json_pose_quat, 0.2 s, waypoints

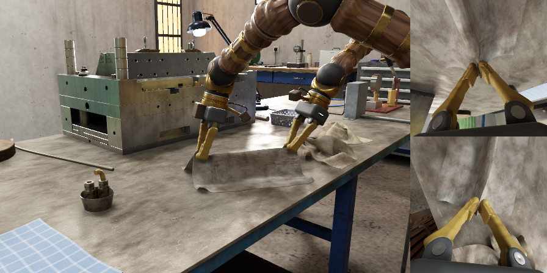R 437 163 69, 25 43 -87, 86 -51 0, 2. L 564 378 68, 13 22 -97, -86 51 0, 3. Camera -13 969 315, 67 -70 -24, -72 -69 0
{"right": {"position": [0.437, 0.163, 0.069], "rotation": [0.128, -0.839, -0.479, -0.224], "gripper": 0.002}, "left": {"position": [0.564, 0.378, 0.068], "rotation": [0.113, -0.492, 0.861, 0.064], "gripper": 0.003}}

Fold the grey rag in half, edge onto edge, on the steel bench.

{"right": {"position": [0.408, 0.181, 0.115], "rotation": [0.128, -0.839, -0.480, -0.223], "gripper": 0.000}, "left": {"position": [0.536, 0.395, 0.115], "rotation": [0.112, -0.493, 0.861, 0.065], "gripper": 0.005}}
